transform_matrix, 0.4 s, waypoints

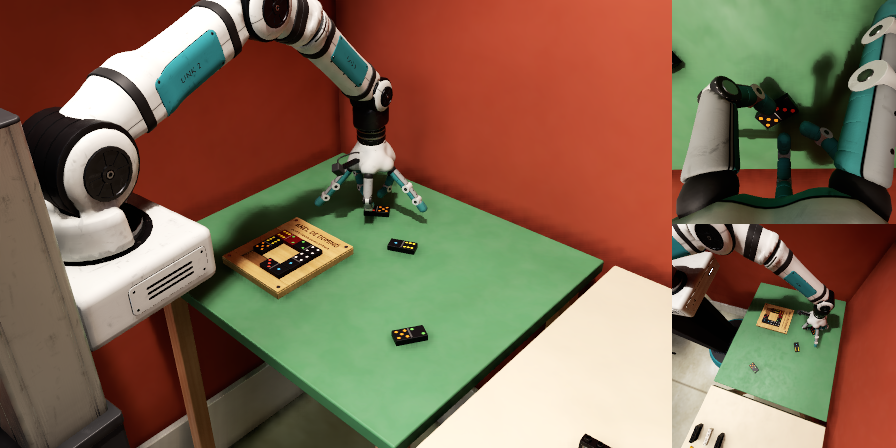R 720 43 788, 0 0 -100, 88 48 0, 39, tips 0 -27 132, 111 -36 131, 16 22 133, -16 22 133, -113 -37 129. Base. Camera -300 -720 1535, 64 55 -53, 63 -77 -3
matrix: -0.480 0.877 0.004 0.720 0.877 0.480 -0.003 0.043 -0.005 0.002 -1.000 0.788; gripper: 0.039; thumb: 0.000 -0.027 0.132; index: 0.111 -0.036 0.131; middle: 0.016 0.022 0.133; ring: -0.016 0.022 0.133; little: -0.113 -0.037 0.129
base: 0.000 0.000 0.000

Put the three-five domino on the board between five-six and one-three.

matrix: -0.477 0.879 0.006 0.721 0.879 0.477 -0.001 0.043 -0.003 0.005 -1.000 0.759; thumb: 0.000 -0.026 0.132; index: 0.113 -0.037 0.128; little: -0.113 -0.037 0.130
